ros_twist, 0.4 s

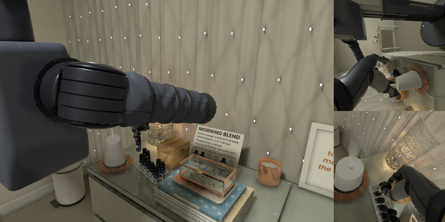R 499 89 159, -1 0 -100, 92 39 -1, 6, tips 17 31 124, 16 59 126, 6 45 63, -10 42 56, -22 42 51. L 345 312 198, 53 -53 -66, 69 73 -3, 96, tips 15 12 123, 23 -106 124, 6 -106 125, -9 -40 66, -21 -39 59. Base. Camera -145 -527 545, 78 55 -28, 57 -82 -1

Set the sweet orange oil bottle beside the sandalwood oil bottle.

right_twist: {linear: {x: 0.022, y: 0.036, z: -0.030}, angular: {x: -0.01, y: -0.01, z: -0.02}}
right_gripper: {position: 0.000}
right_thumb: {thumb_x: -0.002, thumb_y: -0.005, thumb_z: 0.003}
right_index: {index_x: -0.002, index_y: 0.007, index_z: 0.003}
right_middle: {middle_x: 0.000, middle_y: 0.000, middle_z: 0.000}
right_ring: {ring_x: 0.000, ring_y: 0.000, ring_z: 0.000}
right_little: {little_x: 0.000, little_y: 0.000, little_z: 0.000}
left_twist: {linear: {x: 0.000, y: 0.000, z: 0.000}, angular: {x: 0.00, y: 0.00, z: 0.00}}
left_gripper: {position: 0.096}
left_thumb: {thumb_x: 0.000, thumb_y: 0.000, thumb_z: 0.000}
left_index: {index_x: 0.000, index_y: 0.000, index_z: 0.000}
left_middle: {middle_x: 0.000, middle_y: 0.000, middle_z: 0.000}
left_ring: {ring_x: 0.000, ring_y: 0.000, ring_z: 0.000}
left_little: {little_x: 0.000, little_y: 0.000, little_z: 0.000}
cmd_vel: {linear: {x: 0.000, y: 0.000}, angular: {z: 0.000}}
